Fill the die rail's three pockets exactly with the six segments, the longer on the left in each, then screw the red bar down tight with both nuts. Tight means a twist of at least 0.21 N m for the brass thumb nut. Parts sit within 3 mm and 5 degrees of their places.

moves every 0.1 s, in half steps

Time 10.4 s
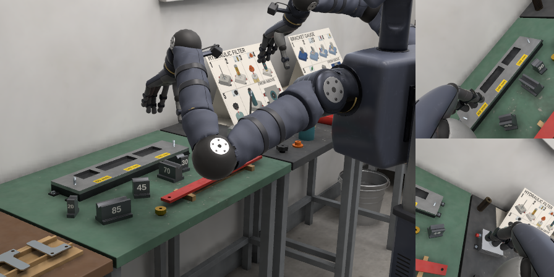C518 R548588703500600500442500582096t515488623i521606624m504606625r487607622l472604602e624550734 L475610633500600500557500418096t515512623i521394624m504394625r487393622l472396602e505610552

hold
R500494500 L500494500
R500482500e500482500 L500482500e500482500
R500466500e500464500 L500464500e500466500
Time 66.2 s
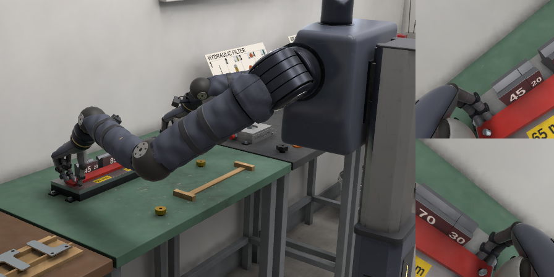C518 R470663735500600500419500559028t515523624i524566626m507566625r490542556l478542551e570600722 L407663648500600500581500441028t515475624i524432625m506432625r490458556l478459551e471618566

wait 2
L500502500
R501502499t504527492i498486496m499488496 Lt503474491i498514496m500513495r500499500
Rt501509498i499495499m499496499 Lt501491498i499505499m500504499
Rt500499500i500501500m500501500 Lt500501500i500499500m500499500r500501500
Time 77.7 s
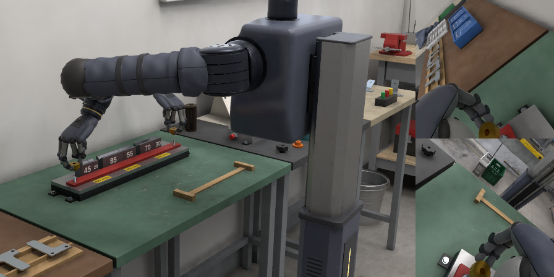C518 R471651734499600500580501440023t515526624i524563625m506564625r490543556l478542551e523589736 L408651647500600500559500581023t515474624i524436625m506436625r490457556l478459551e428579593

hold
hold
R501498499
hold
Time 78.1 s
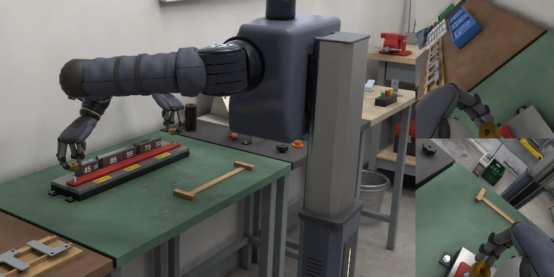C518 R471651734500600500580500440023t515526624i524563625m506564625r490543556l478542551e523589736 L407651648500600500559500581023t515474624i524436625m506436625r490457556l478459551e428579593

hold
R500500500
R500508500 L500508500
R503514500 L501514499
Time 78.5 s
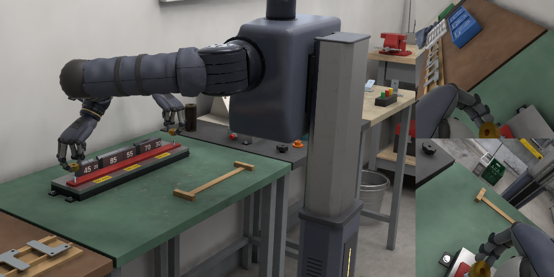C518 R471652734500600500580500440023t515526624i524563625m506564625r490543556l478542551e524589736 L407652647500600500559500581023t515474624i524436625m506436625r490457556l478459551e428579593

R504514499 L503514497
R504512499 L501512499
Rt503513497
R500502500 L501502501
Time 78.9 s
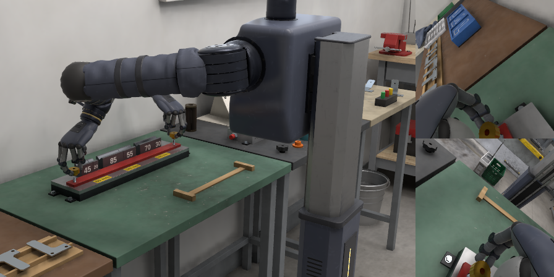C518 R471654734500600500580500440023t516526624i524563625m506564625r490543556l478542551e524590736 L407654647500600500559500581023t515474624i524436625m506436625r490457556l478459551e428581593

hold
hold
R500502500 L500502500
R500506500 L501506501
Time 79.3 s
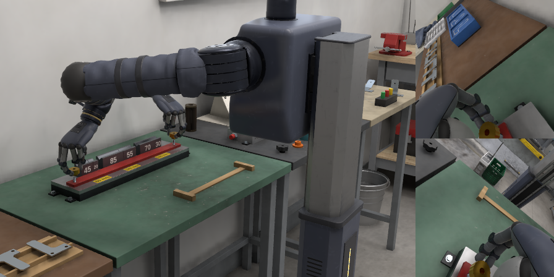C518 R471655734500600500580500440023t516526625i524563625m506564625r490543556l478542551e524590736 L407655647500600500559500581023t515474624i524436625m506436625r490457556l478459551e428581593

R500510500 L501510501
R500508500 L500510500
R500508500 L500510500
R500510500 L501510499
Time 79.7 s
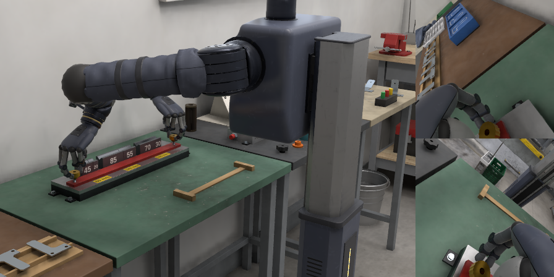C518 R471657734500600500580500440023t516526625i524563625m506564625r490543556l478542551e523591735 L407657648500600500559500581023t515474624i524436625m506436625r490457556l478459551e428582594

R500512500t501513497 L501510499t500488497m500507497
R500510500 L500510500
R500506500
hold
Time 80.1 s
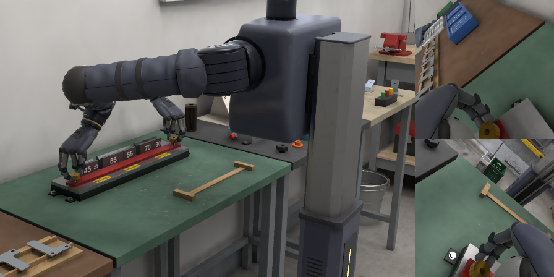C518 R471659734500600500580500440023t516526625i524563625m506564625r490543556l478542551e523592734 L407659647500600500559500581023t515474624i524436625m506436625r490457556l478459551e429583594

hold
R500502500500546500500 L500502500500546500500
R501502499500592500500 L500502500500592500500e485468443
R501502499500610500500e575514539 L500500500500610500500
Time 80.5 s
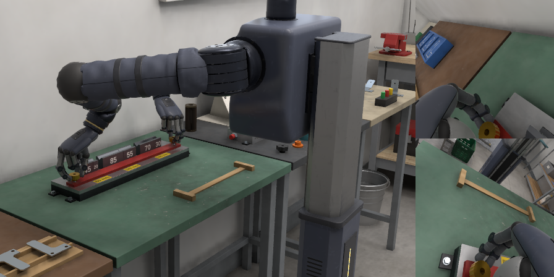C518 R471659734500600501547501412023t515526625i524563625m506564625r490543556l478542551e528594737 L407659648500600500588500548023t515474624i523436625m506436625r490457556l478459551e427580588

R499502499499612501500 L500502500500612500500
R500502500499614501500 L500502500501612499500e494470415
R500502500499614501500 L500502500501612499500
R500502500499612501500e610500529 L500502500500612500500e504472419
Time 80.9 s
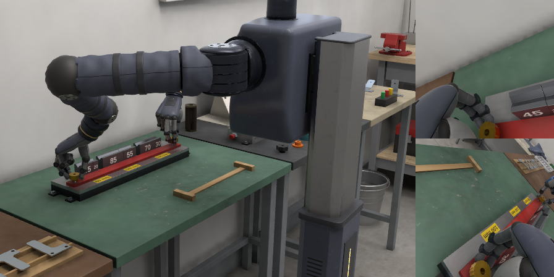C518 R471659734500600501467501406023t515526624i524563625m506564625r490543556l478542551e548596745 L407659648500600499595500468023t515474624i523436625m506436625r490457556l478459551e426573570

R500502500499610501500 L500502500500610500500
R500502500499600501500 L500502500501598499500
R500502500499588501500e546494508 L501502499501586499500e503454489
R500502500499574501500e546480508 L503502500501574499500
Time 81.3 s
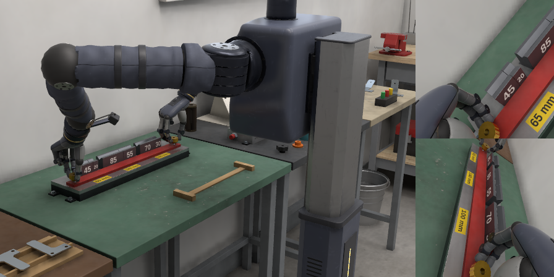C518 R471659734501600501414501450023t515526624i524563625m506564625r490543556l478542551e566594748 L408659648500600499551499414023t515474624i523436625m506436625r490457556l478459551e427566562

R503502500497550503500 L501502501501550499500
R501502499499530501500 L500502500501528499500
R501502499500520500500 L501502499500518500500e501476527
R501502499500518500500 L499500499500516500500e501486518
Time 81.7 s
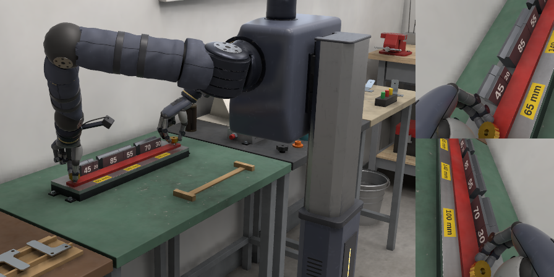C518 R471659734500600500404500470023t514526624i524563625m506564625r490543556l478542551e570592749 L408659648500600500531500405023t515474624i523436625m506436625r490457556l478459551e427556568

R501502499500518500500 L499502499500516500500e500500503
R501502499500518500500 L499502501500518500500
R501502499500518500500t504513497m501496499 L500502500500520500500
R500502500500518500500 L500500500500520500500
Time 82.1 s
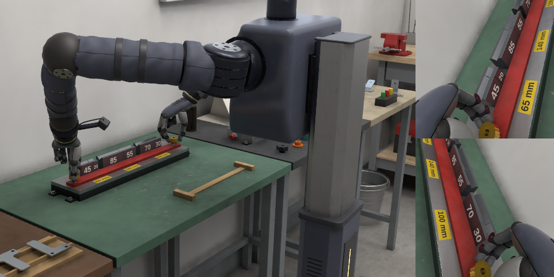C518 R471659734500600500401500484023t514526624i524563625m506564625r490543556l478542551e571592749 L408659648500600500518500402023t515474624i523436625m506436625r490457556l478459551e427560565

R501502499500518500500 L499500499500518500500t499487497i500505499m500505498
R501502499500518500500 L500500500500518500500
R501502499500518500500 L500500500500518500500
R501502499500526500500 L500502500500524500500
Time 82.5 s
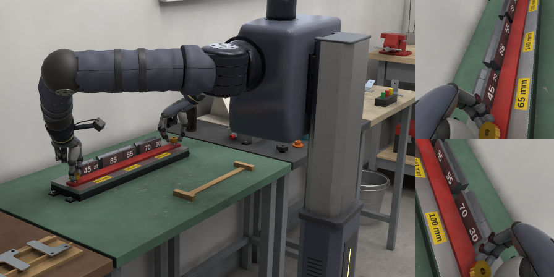C518 R471659734499600500400499498023t515526624i524563625m507565625r490543556l478542551e572593749 L408659648500600499504499400023t515474624i524436625m506436625r490457556l478459551e427568560

R501502499500544497500 L500502500500544500500
R501504499500560497500t505513497i498491497 L500502500500562500500e501552510
R500502500500572500500 L500502500501572499500
R501502499500588500500 L500502500500588500500
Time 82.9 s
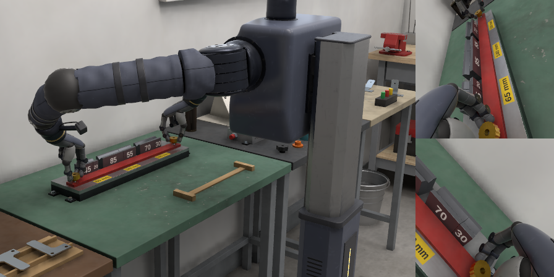C518 R471659735500600500410500543023t516527624i524564625m507565625r490543556l478542551e571597748 L408659648500600500458500409023t515474624i524436625m506435625r490457556l478459551e427578562

R500504500500604500500 L500502500500602500500e495530588
R499504499500610500500 L500502500500610500500
R499502499500612500500 L500502500500612500500
R500502500500612497500 L500502500499612499500e516512631
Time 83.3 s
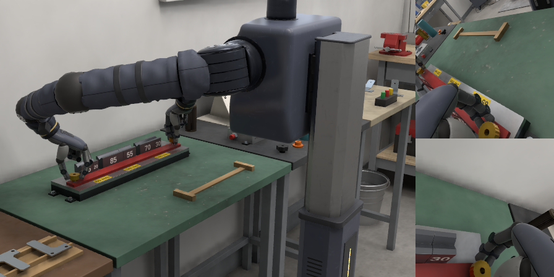C518 R471659735498600500470500595023t516526624i524564625m507565625r490543556l478542551e557609741 L408659648500600501405501468023t514474624i524436625m506436625r490457556l478459551e427584582

R500502500500610497500 L501502501497610500500
R500502497500602497500e412516462 L501502501499602501500
R499504496499592499500e414452496 L501502501499592501500t501488497m499506498
R500502497500578497500e425420513 L501500501497578503500
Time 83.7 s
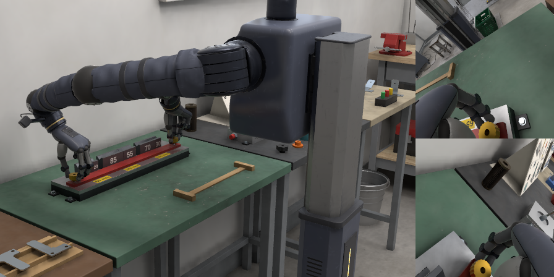C518 R471659735499600500540501591023t516527624i524564625m507565625r490543556l478542551e539609735 L408659648501600501408500539023t516474624i524436625m506436625r490457556l478459551e432585603

R500500500500556497500e447436508 L501500501497558503500
R500500500499534499500e469466502 L499502501497536500500
R500500500499516499500
L501500501
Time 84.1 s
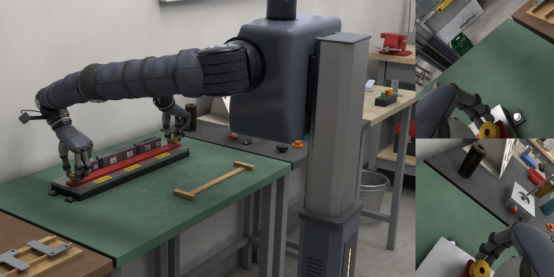C518 R471659735500600500559500580023t517526624i524564625m507564625r490543556l478542551e532601736 L408659648501600500418501558023t516474624i524436625m506437625r490457556l478459551e434585609

Lt498487497
hold
Rt501507499i499494499m500497499 Lt499493498i499503499m500502499
Rt500501500i500499500m500499500e500490503 L500500500t500499500i500501500m500501500
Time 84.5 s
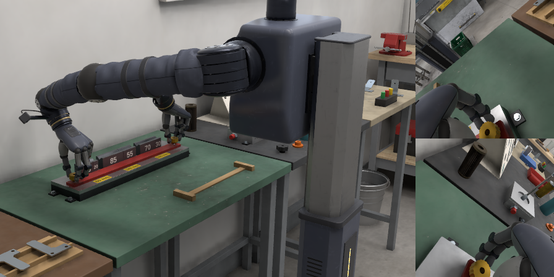C518 R471659735500600500559500580023t517526625i524564626m507565625r490543556l478542551e531601736 L408659648501600500418501558023t516475624i524436625m506436625r490457556l478459551e434585609

R500500500500478500500t500499500i500501500m500501500e505474514 L500500500500478503500t500501500i500499500m500499500
R500502500500434500500t500498500i500503500m500503500 L500500500500436503500t500502500i500497500m500497500
R500502500499402501500t500496500i500504500m500504500e555464541 L500502500499402501500t500503500i500496500m500496500e476502437
R500500500500392500500t499496500i500506500m500506500r500499502l500499501 L499500499499390501500t501503500i500496500m500496500
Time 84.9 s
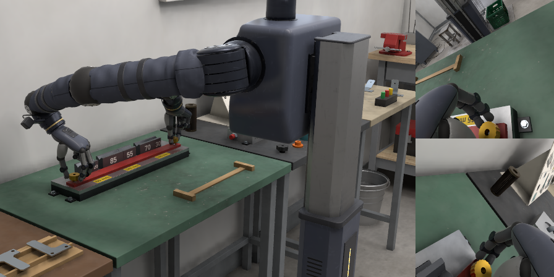C518 R471659735500600500511500599030t517523625i524568626m507568625r490543556l478542551e537594742 L408660648500600499400500510030t516478624i524433626m506433625r490457556l478459551e431585601

R500498500500390500500r500498504l500498503 L497498500500388500500
R501498499500388500500t499500500r500497505l501498506 L499498499500388500500t499500500i500496500m500497500r500500503l500500502e479490379
R501498499499388501500t499501500r500499506l500499504 L499498499501388501500r500501504l500501503
R500498500499390501500l500500502 L499496501501388501500m501498500r500503505l501502506e495478381
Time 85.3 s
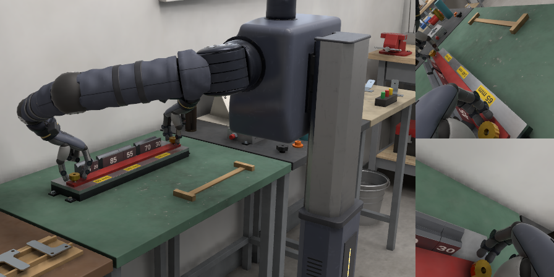C518 R471659734501600500434501575035t516522625i524572626m507572626r490541562l478540556e555587749 L408659648500600499426499433034t516479624i524428626m506430625r490458559l478459553e427583577

R500500500500394503500r500501503l500500502 L499498501501392501500r500502506
R500498500500404503500t499500500r500500502 L500498500503402500500r500500504l500500503e504466422
R500498503499414501500r500500502 L497500500501412501500m500499501r500499503l500500502
R498498504499436501500l501500501 L491498503501434501500r500500502l500500502
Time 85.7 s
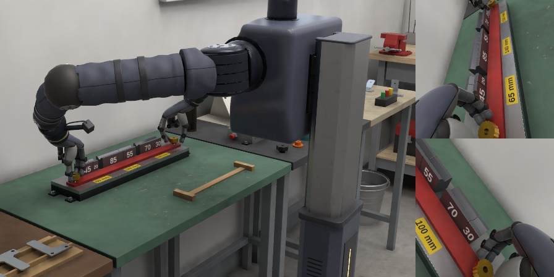C518 R471659734501600500401500516035t515522625i524572626m507572626r490541565l478540558e566580752 L408659648500600499486499401035t515478624i524428626m507429625r490459564l478460558e427576560

R496500507499460501500r500499501 L497502503503458500500
R497500503499472501500r500499501l501500501e493482501 L500500500501472501500
R500498500499474501500l500499501 L501498499500474500500r500500501
R501498499500474500500e499490501 L501498499500474500500e497456520
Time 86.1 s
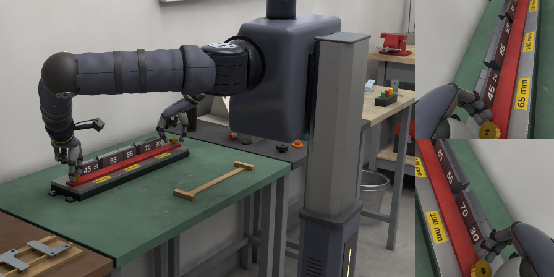C518 R471659734500600500400500493035t515522625i524572626m507572626r490540566l479539559e565576752 L407659648501600500509500400035t515478624i524428626m506428626r490459566l479461559e427570559

R500500500500476500500e490484501 L500500500499476501500
R499502501500476500500 L499500501499476501500e498450532
R497500503500476500500 L499500501500474500500e499462528
R500500500500472500500 L503502500499472499500
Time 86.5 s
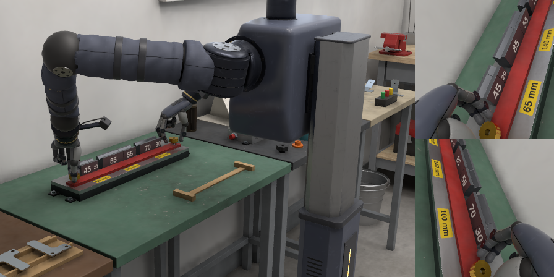C518 R470659735500600500403500475035t515522625i524572626m507572626r490540566l478539559e563574752 L407659648500600499527499404035t515478624i524428626m506428626r490459566l479461559e426560565

R501500499500464500500e504524499 L504500499499466499500
R501500499500458500500 L500498500500458500500
R501500499500454500500 L496500498501452501500
R499498499500454500500 L496498498501452501500
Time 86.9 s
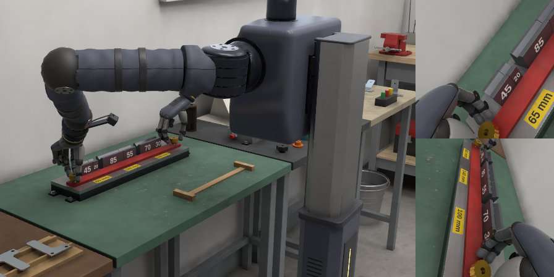C518 R471659734500600500416500446034t515522625i524572626m506571625r490540566l478539559e563579752 L408659648500600499555499417035t515478624i524428626m506428626r490459566l479460559e427567560

R500500500500444500500 L499500499500446500500
R500502497500424500500 L499500501500426500500
R499502496500406500500 L499502501500406500500
R499500499500394500500e410516475 L500502500499394501500
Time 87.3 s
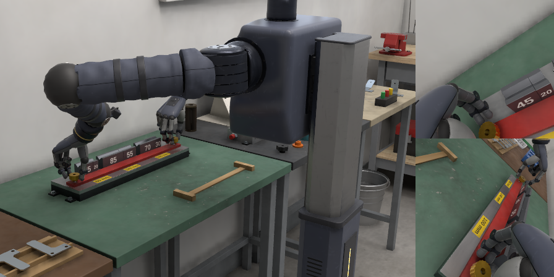C518 R471659734499600500460499408035t515522625i524572626m507572625r490540566l478539559e553585750 L407659648501600500593499462035t515478624i524428626m506428626r490459566l479460559e427576562

R500500500501390499500 L500502500499390501500
R500500500501388499500 L500500500499390501500
R501500501501388499500e397498455 L503502500497390500500e506526594
R501498501503388500500 L504502499499390499500e509516594
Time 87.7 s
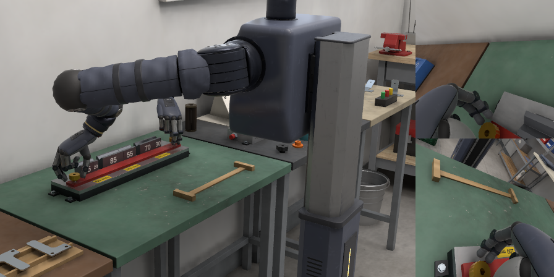C518 R471659734499600499541499409035t515522625i524572626m507572625r490540566l478539559e532587742 L407659648500600500591500542035t515478624i524428626m506428626r490459566l479460559e427583580

R500498503504396499500 L503500500499396499500
R500500503503424497500 L503500500499424499500
R501500501503454497500 L503500500497456500500
R501498501503478500500 L503500500497480500500
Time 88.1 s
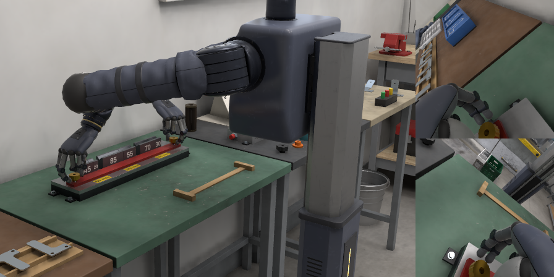C518 R471659734500600499579500439035t515522625i524572626m507572625r490540566l478539559e521586735 L407659647500600499560500580035t515478624i524428626m506428626r490459566l479460559e429587592

R501498501503494500500
hold
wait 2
Rt500502500i499498500m500499500 Lt500499500i499502500m500502500
R500500500t500506500i499494500m500495500 Lt500495500i499506500m500506500
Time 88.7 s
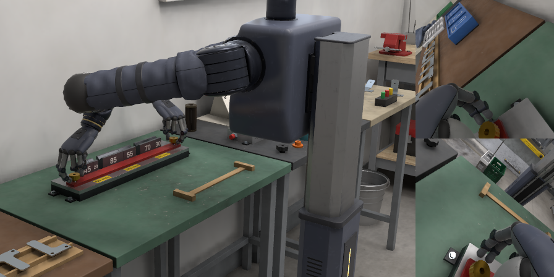C518 R471659734500600500579500439035t515522625i524571626m507572625r490540566l478539559e521585735 L407659647500600499559501581034t515478624i524428626m506429626r490459566l479460559e429587593

Rt500506500
R500500500500502500500t500505500i500495500m500495500 L500500500500502500500t500496500i500505500
Rt501507498i500498499m500498499r500500499 Lt500499500i500501500
Rt501514496i500495498m499496498r500500497l501500497 Lt500490498i500505499m500506498r500500499l500500499
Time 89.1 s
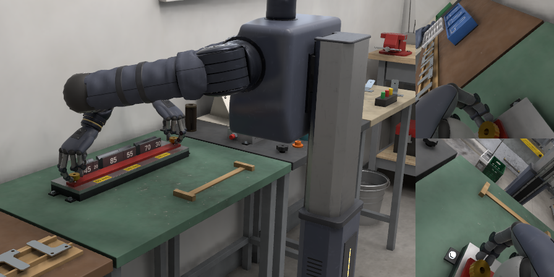C518 R471659734500600500579500439025t515526625i524566626m507566625r490540566l478539559e521586735 L407659648500600499560501580026t515475625i524434626m506434626r490459566l479460559e429587593

Lt501480494i499509497m499510496r500500497l500500497
R501500499500502500500t501515496i499494498m500496498r500500497 L500498497500502500500t502477492i499511496m499511495l501500497
R503500497500510500500t502519495i499492498m500494498r500500497l501501497 L500498497501510501500t502481494i499508497m499509496r500500497
R503498497500546500500t502520494e522500515 L499498499501546501500i499509498m500510497r500500497l501499498e488480470
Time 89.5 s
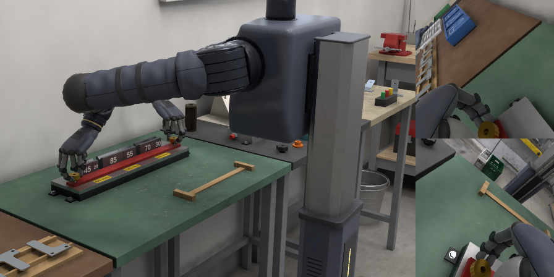C518 R471659735500600500577500436023t514527624i524565625m506565624r490540562l479539556e521586735 L407659648500600499563500578022t515473624i524436625m506436625r490460563l479460556e429587592

R502498496500586500500t503522493i499490497m500492497r500500497 L499498499500588500500t501482495m500509497l500500498
R500500497499608501500t503521494r500500497l500500498 L499498499500608500500r500500497l500500498
R500500497497612500500t503519495i498491498m500493498l500500498e593504546 L500498500501610499500t501483496i499507498m500507497r500500497l500500498e491464418
R500498497497612500500t503518495i498493498m499494498r500501497l500500498 L500498500501610499500t501486497i499505499m500506498l500499498
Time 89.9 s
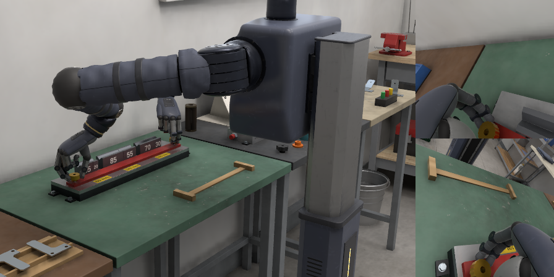C518 R471659735500600501516501401022t514527624i524564625m507565624r490540559l479540553e535587743 L407659648500600499598500518022t515473624i524436625m506436625r490460559l479460554e426580578

R500500497499612501500t503517495l500501498e606490540 L500500500501612499500t500489497m500505498r500499497l500499498e497468412
R500500497499612501500t503515496i499494498m500495498 L500500500500612500500t500491498i499503499m500504499
R500500497499610501500t503514497m500496499r499501499l500501499 L500498500501608501500t500493498i499502499m500503499l500499499e506466434
R499500499499594501500t503513497i499495499r499502499l500501499e573474516 L500500500501594499500t500494499m500502499r499499500
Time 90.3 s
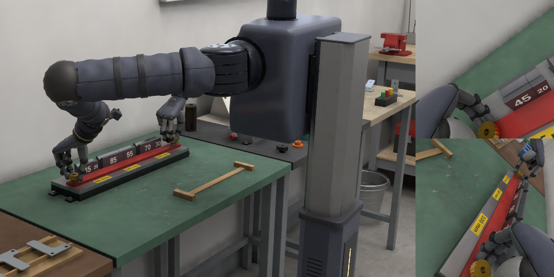C518 R471659735501600501439501421023t514527624i524565625m506565624r490541557l479541551e556584750 L407659648500600499580499440023t516474624i523435625m506436626r490459557l478459552e427573562

R499498499499578501500e544458511 L501500499501578499500r499499501l500500501
R499500499499570501500m500496499e520440509 L503500500501570499500t499491498i500505499m500504498
R500500497500556503500t503512497m500497499r500501500 L501500501501556499500t499489497i500506498m500506498r500499500e498454521
R500500497499538501500t502512497i499496499e494456503 L500500500501538499500t500489497r500499499l500500499
